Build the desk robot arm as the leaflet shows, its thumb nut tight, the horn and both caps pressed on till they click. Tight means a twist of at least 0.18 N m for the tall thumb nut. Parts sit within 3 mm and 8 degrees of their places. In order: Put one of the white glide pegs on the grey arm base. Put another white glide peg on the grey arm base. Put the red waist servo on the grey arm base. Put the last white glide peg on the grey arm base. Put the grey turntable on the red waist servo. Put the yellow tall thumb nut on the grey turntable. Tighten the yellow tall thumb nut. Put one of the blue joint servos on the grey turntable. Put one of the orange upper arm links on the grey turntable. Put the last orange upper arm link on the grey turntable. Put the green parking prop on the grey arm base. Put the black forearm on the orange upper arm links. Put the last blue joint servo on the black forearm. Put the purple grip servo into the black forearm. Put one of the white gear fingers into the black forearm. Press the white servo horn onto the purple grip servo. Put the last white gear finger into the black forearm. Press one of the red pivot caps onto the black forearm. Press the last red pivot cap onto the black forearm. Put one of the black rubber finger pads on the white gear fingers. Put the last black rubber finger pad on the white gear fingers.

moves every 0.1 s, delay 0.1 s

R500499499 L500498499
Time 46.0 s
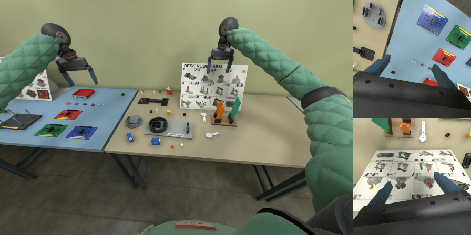C543 R562576428500600500401500489110e646568344 L379575397500600499401500484110e327575293

R500497499 L501497499
R500494499e494498504 L501494499e504498506
R501490498e495493504 L501490499e504493506
R501486498e495488504 L500485498e504488505
R501482498e495485504 L501482498e504485505
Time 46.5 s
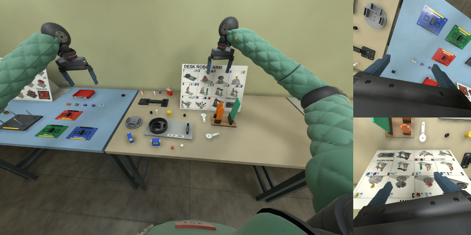C543 R562576428500600500401500489110e646568344 L379575397500600499401500484110e327575293

R500477499e494481505 L501477499e504481506
R500474499e493480505 L500475499e505481507
R500472499e493478506 L500472499e505479507
R500472499e493477505 L501472499e505477507
R500474499e494478505 L501473498e504477507
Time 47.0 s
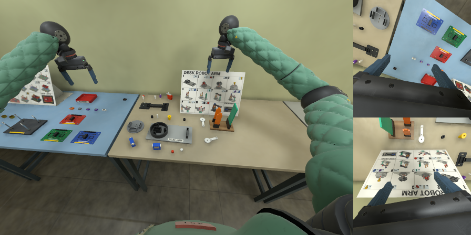C543 R562575428500600500401500489110e646569344 L379574397500600499401500484110e327575293

R501477499e494481504 L500477498e504481506
R501478498e494482504 L500479499e504482506
R500478499e494481504 L501478499e505481506
R500476499e494479504 L501476499e504479506
R500476499e494478504 L500476498e504479506
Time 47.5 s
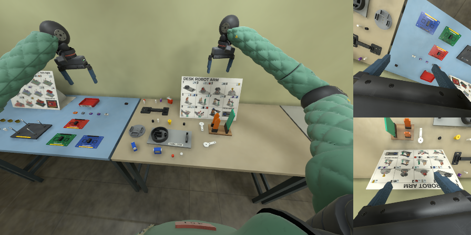C543 R562574428500600500401500489110e646569344 L379574397500600499401500484110e327575293

R501474498e494478505 L500474499e504478507
R500478498e494482505 L500477499e505482507
R500479499e494482505 L501479499e505482507
R500479499e494482505 L501480499e505482506
R501476499e494480505 L501476499e504479506
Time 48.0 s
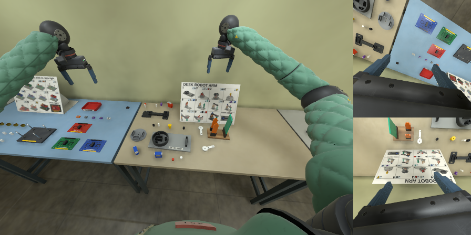C543 R562574427500600500401500489110e646568344 L379573397500600499401500484110e327575293

R501478498e494481505 L500478498e504481506
R501480498e494483505 L500479498e505483507
R500479499e493482505 L500479498e505483507
R500477499e493480505 L501477499e505481507
R500476499e493479505 L501476499e505479507
